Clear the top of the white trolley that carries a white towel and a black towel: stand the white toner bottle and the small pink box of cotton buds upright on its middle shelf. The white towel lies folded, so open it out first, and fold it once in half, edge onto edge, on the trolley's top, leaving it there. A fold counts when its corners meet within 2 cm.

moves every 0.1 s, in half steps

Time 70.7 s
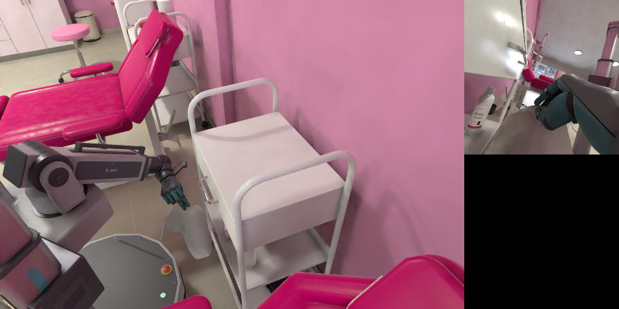C539 R442719443549562439505428431001t515543619i525559622m506558623r492529564l483531556e401694476

hold
hold
hold
hold
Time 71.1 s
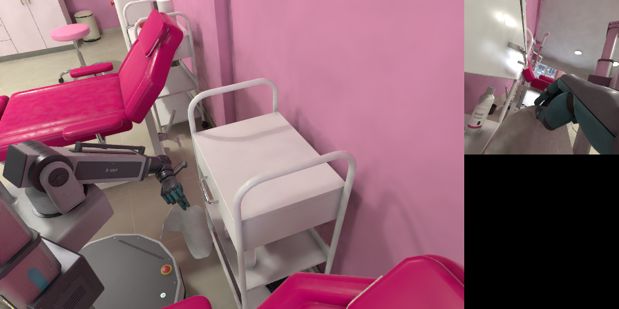C539 R442719443549562439505428431001t515543619i525559622m506558623r492529564l483531556e401694476

hold
hold
hold
R494496523499494506500
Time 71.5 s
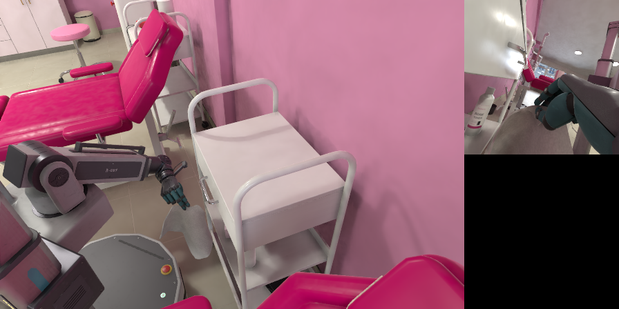C539 R442719443549562439505428431001t515543619i525559622m506558623r492529564l483531556e401694476

R487490547496488512500
R485480568494484520500
R486472581496482527500
R488462587499482532500
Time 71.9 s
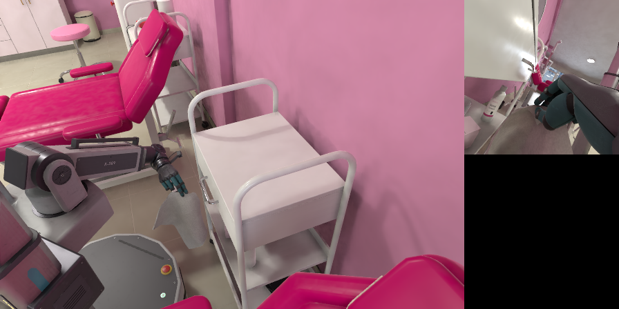C539 R438715459546569443525429434001t515543619i525559622m506558623r492529564l483531556e396689484

R487454585500482533500
R487444585500482533500
R486438581500482533500
R484432578500480533500
